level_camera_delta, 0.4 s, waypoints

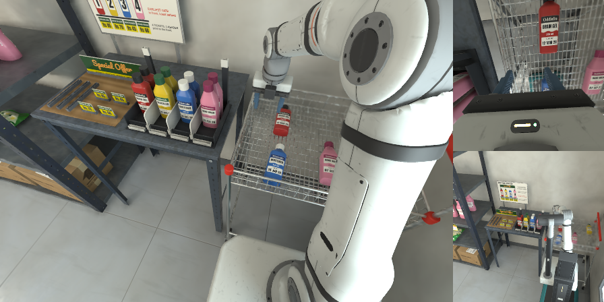R 141 457 543, 3 99 12, 96 0 -28, 67. Base. Camera 1413, 0 79 61, 100 0 0

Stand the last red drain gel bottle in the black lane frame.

R597545587445500517500 B500500500
